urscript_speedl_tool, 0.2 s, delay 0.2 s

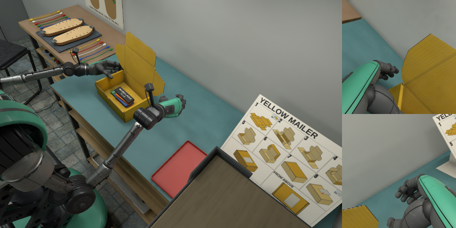R 65 667 648, -4 50 86, 100 -6 8, 42, tips 15 18 125, 21 75 126, 4 75 125, -12 76 121, -28 78 109. L -202 743 878, 93 10 -34, -32 -15 -93, 96, tips 15 12 123, 21 -106 124, 4 -106 126, -13 -106 121, -28 -105 102. Base. Camera 826, 7 76 64, 100 -10 0

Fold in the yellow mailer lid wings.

speedl(in_tool([0.049, 0.008, 0.102, -0.10, 0.16, 0.15]), a=5) # right
rq_move(143) # right
set_thumb([0.000, 0.000, 0.000]) # right
set_index([0.000, 0.000, 0.000]) # right
set_middle([0.000, 0.000, 0.000]) # right
set_ring([0.000, 0.000, 0.000]) # right
set_little([0.000, 0.000, 0.000]) # right
speedl(in_tool([-0.050, -0.006, 0.004, 0.00, 0.00, 0.00]), a=5) # left
rq_move(0) # left
set_thumb([0.000, 0.000, 0.000]) # left
set_index([0.000, 0.000, 0.000]) # left
set_middle([0.000, 0.000, 0.000]) # left
set_ring([0.000, 0.000, 0.000]) # left
set_little([0.000, 0.000, 0.000]) # left
set_base([0.000, 0.000, 0.00])
